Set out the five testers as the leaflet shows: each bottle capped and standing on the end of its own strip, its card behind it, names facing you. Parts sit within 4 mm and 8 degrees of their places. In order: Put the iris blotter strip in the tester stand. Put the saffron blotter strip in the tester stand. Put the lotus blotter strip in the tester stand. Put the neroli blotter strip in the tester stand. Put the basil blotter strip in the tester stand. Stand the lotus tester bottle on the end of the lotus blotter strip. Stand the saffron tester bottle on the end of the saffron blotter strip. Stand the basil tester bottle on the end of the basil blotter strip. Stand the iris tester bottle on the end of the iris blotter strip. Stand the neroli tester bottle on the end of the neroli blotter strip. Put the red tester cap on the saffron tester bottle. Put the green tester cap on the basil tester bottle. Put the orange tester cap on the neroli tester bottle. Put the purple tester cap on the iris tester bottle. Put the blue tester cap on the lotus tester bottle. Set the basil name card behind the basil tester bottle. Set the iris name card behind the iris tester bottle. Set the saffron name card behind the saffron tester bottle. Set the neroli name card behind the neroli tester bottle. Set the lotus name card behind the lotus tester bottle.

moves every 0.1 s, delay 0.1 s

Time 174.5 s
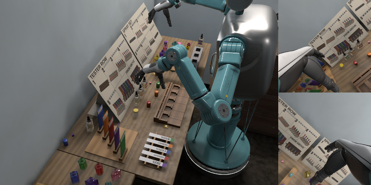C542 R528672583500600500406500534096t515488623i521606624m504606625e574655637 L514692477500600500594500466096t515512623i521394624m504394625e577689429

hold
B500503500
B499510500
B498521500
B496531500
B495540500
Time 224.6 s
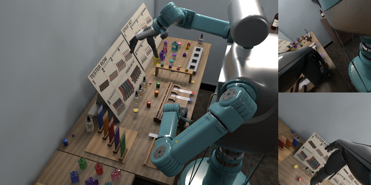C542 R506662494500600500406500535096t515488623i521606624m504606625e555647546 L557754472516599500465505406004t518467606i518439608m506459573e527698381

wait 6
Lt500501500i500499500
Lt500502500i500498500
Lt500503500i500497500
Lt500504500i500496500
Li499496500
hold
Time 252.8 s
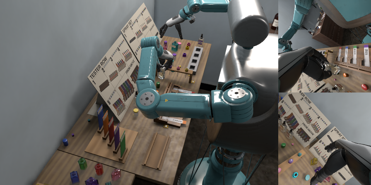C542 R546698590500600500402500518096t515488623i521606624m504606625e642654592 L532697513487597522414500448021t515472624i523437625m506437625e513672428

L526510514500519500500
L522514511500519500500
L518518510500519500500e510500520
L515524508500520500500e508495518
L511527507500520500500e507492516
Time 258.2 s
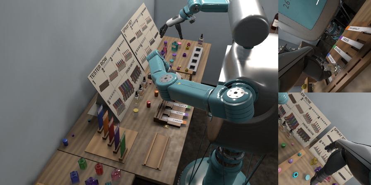C542 R546698590500600500402500518096t515488623i521606624m504606625e642654592 L547737522509597524405501533021t515472624i523437625m507437625e531678455

L500493500
hold
hold
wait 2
L501500500
hold
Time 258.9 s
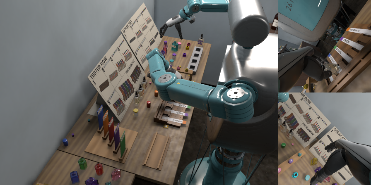C542 R546698590500600500402500518096t515488623i521606624m504606625e642654592 L547734522509597524405501533021t516472624i523437626m507437625e530677454

hold
hold
L499504499503500499500
L499509499505500498500
L499511499e498505496
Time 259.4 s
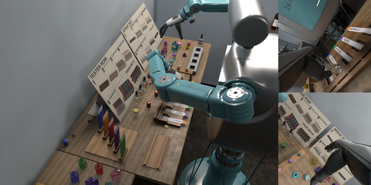C542 R546698590500600500402500518096t515488623i521606624m504606625e642654592 L547736522510596526405501533021t516472624i523437626m507437625e530677453

L500509500e501502501
L500505501e501501501
Le500501500
hold
hold
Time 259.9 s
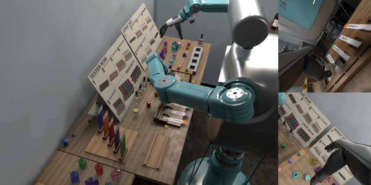C542 R546698590500600500402500518096t515488623i521606624m504606625e642654592 L547739522511595528405501533021t516472624i523437626m507437625e530679453

hold
hold
L500500499
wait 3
L501492501
L501486501
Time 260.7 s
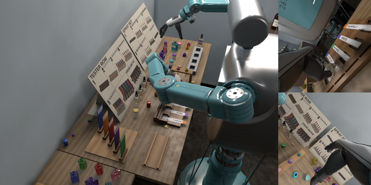C542 R546698590500600500402500518096t515488623i521606624m504606625e642654592 L547739522511595528405501533021t516472624i523437626m507437625e529679452

L500488500
L500494499t503480494m499510496
hold
L500499500
hold
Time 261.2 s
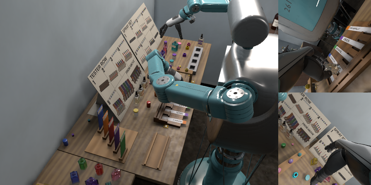C542 R546698590500600500402500518096t515488623i521606624m504606625e642654592 L547734522511595528406501533021t516473624i523437626m506437625e528678452

hold
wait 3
L500505500501501501500
L500510499501502502500
L500511499501502502500
L500509500
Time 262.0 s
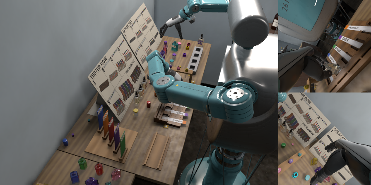C542 R546698590500600500402500518096t515488623i521606624m504606625e642654592 L547737522510595529406499534021t517473624i523437626m506437625e529679452

L500506501
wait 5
Lt501480494m499509496
hold
hold
hold
Ri501500500
Ri502500500m501500500
Rm502500500
Ri502500500
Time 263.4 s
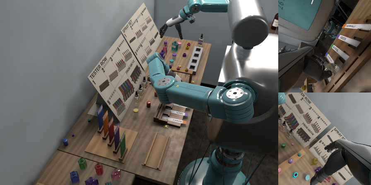C542 R546698590500600500402500518096t515488623i523605624m505606625e642654592 L547739522509595529406499535020t516473624i523437626m506437625e529680452

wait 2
Lt500480494m500508496
hold
Rt500505501i500492501m500494500 Lt500490497i500505498m500504498
Rt500510501i500486501m500489500 Lt501500500i500501500m500501500
Rt500511501i500486500m500488500 Lt501501500i500499500m500499500
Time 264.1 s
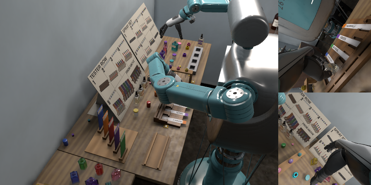C542 R546698590500600500402500518096t515491624i524600625m506603625e642654592 L547739522510595529406499535021t516473624i524437625m506437625e529680452

Rt500513500i500489500m500488500 Lt500501500i500498500m500499500
Rt500512500i500488500m500488500 Lt500502500i500498500m500498500
Rt500512500i500487500m500488500 Lt500502500i500497500m500497500
Rt500512500i500490500m501488500 Lt500508500i500491500m500490500
Rt500510500m501494500 Lt499507500i500491500m500490500
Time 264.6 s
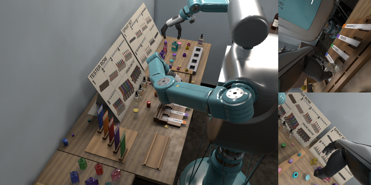C542 R546698590500600500402500518060t515508624i524581625m506585625e642654592 L547739522509595529406499535027t516476624i524434626m506434625e529680452

Rt500503500i500498500m500495500 Lt499504500m500493500
Rt500503500i500499500m500496500
Rt500501500i500498500m500498500
Rt500509499i499494499m500496499
Rt500501500i500499500m500499500
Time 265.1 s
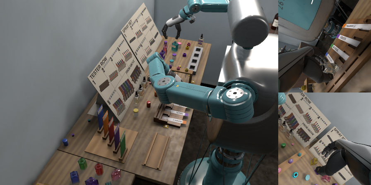C542 R546698590500600500402500518044t515517624i524575625m507576625e642654592 L547739522510595529406499535042t515482624i524425626m506425625e529680452

Ri500502500
Rt500497500
Rt500499500
R494503492 L500492499
R485508479500502500500 L499478499
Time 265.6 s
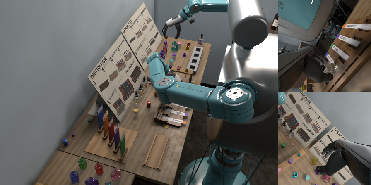C542 R546698590500600500402500518042t515518624i524575625m507575625e641655592 L547739522510595529406499535042t515482624i524425626m506425625e529679452

R475512466500504500500 L499468499e490482496
R469513459500505500500 L500466499499498500500
R466514457500505500500e451514502 L500469499499493499500
R466515458500506500500 L499475497499487499500
R467515458501506500500 L497479494498483499500
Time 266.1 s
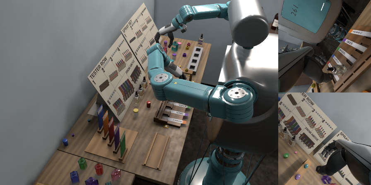C542 R534704573500600500403500525042t515518624i524575625m507575625e625660593 L547724522508595529405499531042t515482624i524425626m506425625e524672449

R468517458500506500500 L496483493498482498500
R468517458500505501500 L494486491498481498500
R467516458500505501500e448515481 L491489488498481499500
R468519459500506500500e450514477 L489492485498481499500e484495471
R471524463500506500500 L488494483498481498500e486495469
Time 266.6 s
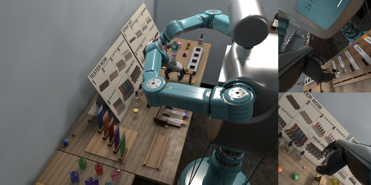C542 R516712551500600500406500535042t515518624i524575625m507575625e598669587 L544716517500596527400501498042t515482624i524425626m506425625e516670437

R479529472500505500500 L488495482498481498500e488496469
R489532484501504500500 L488495483499482499500e489495469
R496528493502503500500 L487494483498482500500
R499513499 L486496481497482499500
L486496481497482499500
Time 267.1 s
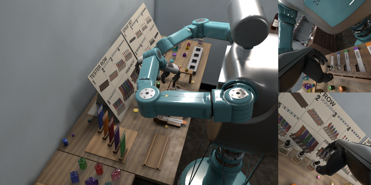C542 R507726538501600499410501543042t515518624i524576625m507575625e584678577 L537713507494597523407503463042t515482624i524425626m506425625e510667420

L488496483498482499500
R500500501 L490496485498481499500
L490497486498481499500
L490497486498481499500
L490497486498481499500e499488480
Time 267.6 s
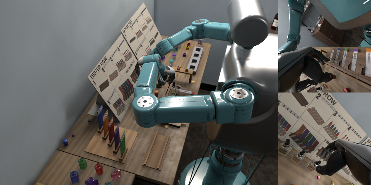C542 R507727538500600500410500543042t515518624i524576625m507575625e584678577 L530711497488598516428502431042t515482624i524425626m506425625e508663404

L490496486498481498500
L490495486498482498500
L489496485497482499500
L489496485497481499500
L489496484498481499500
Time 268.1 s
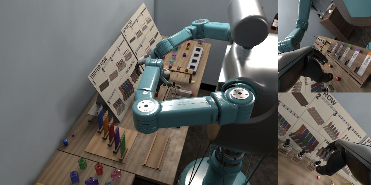C542 R507727538500600500410500543042t515518624i524576625m507575625e584678577 L525709490487599508452501412042t515482624i524425626m506425625e508659396

L489496483499481499500
L488496482500481498500
L487497482501481498500
L486497482501481498500
L486496481501481498500
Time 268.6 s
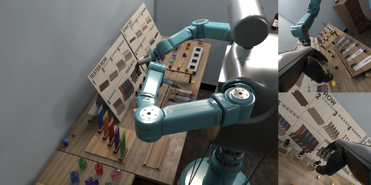C542 R507727538500600500410500543042t515518624i524576625m507575625e584678577 L519707480488599502490501401042t515482624i524425626m506425625e511657383

L485496481500481498500e506495480
L484496481500481498500
R500500500 L485495480501481498500
L486495479501482498500
L486495478500482498500
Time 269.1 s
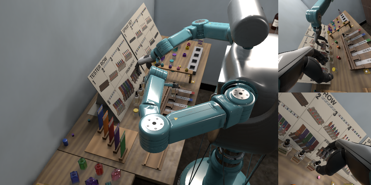C542 R507727538500600500410500543042t515518624i524576625m507575625e584678577 L512704470491600500522502402042t515482624i524425626m506425625e514655374

L484495478500481498500
L484494479501481499500
L485494479501481498500
L484494478500481498500
L483495476500481498500
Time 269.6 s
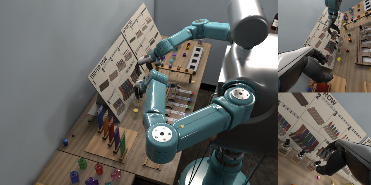C542 R507727538500600500410500543042t515518624i524576625m507575625e584678577 L503701457496600500557502418042t515482624i524425626m506425625e519655364

L482494476501481498500
L483494476501481498500e509494488
L483494476500482499500
L483495476500482499500
L487496482500485499500
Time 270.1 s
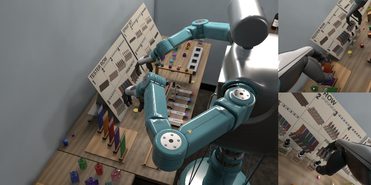C542 R507727538500600500410500543042t515518624i524576625m507575625e584678577 L494698445499600500581501442042t515482624i524425626m506425625e524653357

L493498491
L498499498
L500500500500500500500
hold
R500507500
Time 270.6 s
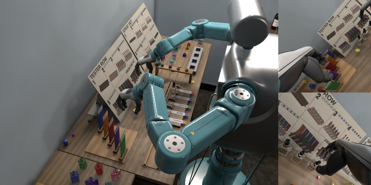C542 R507727538500600500410500543042t515518624i524576625m507575625e584678577 L492697441500600500587500450042t515482624i524425626m506425625e525653356

R501518500500500501500
R501526500
R501527500
R501524500
R500518499
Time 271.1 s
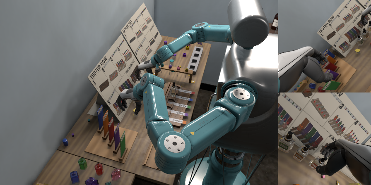C542 R507739538499600500410499543042t515518624i524576625m507575625e586684576 L492697441500600500587500450042t515482624i524425626m506425625e525653356

R500511499
R500505499
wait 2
Rt500503500i500498500m500497500
Rt500505500i500495500m500495500
Rm500495500
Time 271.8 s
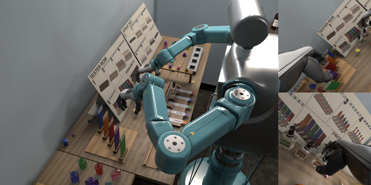C542 R507742538499600500410499543039t515520624i524575625m507573625e586685575 L492697441500600500587500450042t515482624i524425626m506425625e525653356

Rt500504500i500495500m500495500
Rt500504500i500495500m500495500
Ri500495500m500495500
Rt500504500i500495500m500495500
Rt500504500i500495500m500495500
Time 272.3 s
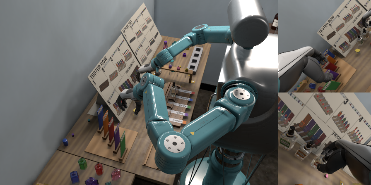C542 R507741538499600500410499543026t515525624i524567625m507566625e586685575 L492697441500600500587500450042t515482624i524425626m506425625e525653356

Rt500499500i500495500m500500499
Rt500504499i500499500m500498499
Rt501513497i499496499m500494498
Rt502521494i499493497m499491497
Rt502521494i499491497m499490496
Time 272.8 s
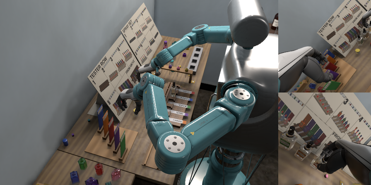C542 R507741538499600500410499543022t515527624i524564626m507564625e586685575 L492697441500600500587500450042t515482624i524425626m506425625e525653356

Rt501521494i499489497m499488496
Ri498489497
hold
hold
R503483500500499500500
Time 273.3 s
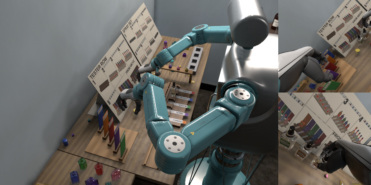C542 R507741538499600500410499543020t515528624i524564625m506563626e586685575 L492697441500600500587500450042t515482624i524425626m506425625e525653356

R509468500e503483510
R523464499500497500500
R539471498500496499500
R548481498500497499500
R548489498500497500500
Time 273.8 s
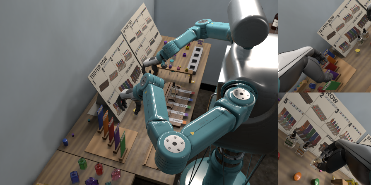C542 R517729538499600500408499539020t515528624i523563625m506563626e591679581 L492697441500600500587500450042t515482624i524425626m506425625e525653356

R531496498
R512499499
R501500500
R499500500500500499500
hold
